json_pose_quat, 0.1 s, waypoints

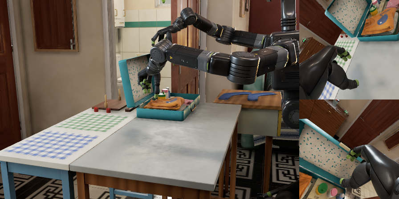R 655 -76 336, 24 0 -97, 97 0 24, 61, tips 15 8 124, 24 85 125, 7 85 125, -10 40 66, -21 39 60. L 553 375 183, 8 -7 -99, -72 68 -11, 67, tips 15 -6 124, 23 -88 126, 6 -88 125, -10 -40 66, -21 -39 59. Base. Camera 92 1668 460, 33 -92 -22, -94 -34 -2
{"right": {"position": [0.655, -0.076, 0.336], "rotation": [0.086, 0.702, 0.702, 0.083], "gripper": 0.061, "thumb": [0.015, 0.008, 0.124], "index": [0.024, 0.085, 0.125], "middle": [0.007, 0.085, 0.125], "ring": [-0.010, 0.040, 0.066], "little": [-0.021, 0.039, 0.060]}, "left": {"position": [0.553, 0.375, 0.183], "rotation": [0.020, -0.395, 0.917, -0.049], "gripper": 0.067, "thumb": [0.015, -0.006, 0.124], "index": [0.023, -0.088, 0.126], "middle": [0.006, -0.088, 0.125], "ring": [-0.010, -0.040, 0.066], "little": [-0.021, -0.039, 0.059]}, "base": [0.000, 0.000, 0.000]}

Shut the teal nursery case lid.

{"right": {"position": [0.665, -0.072, 0.337], "gripper": 0.062, "thumb": [0.015, 0.009, 0.124], "ring": [-0.010, 0.040, 0.065]}, "left": {"position": [0.553, 0.376, 0.183], "rotation": [0.020, -0.396, 0.917, -0.049], "gripper": 0.066, "index": [0.023, -0.087, 0.126], "middle": [0.006, -0.087, 0.125]}}
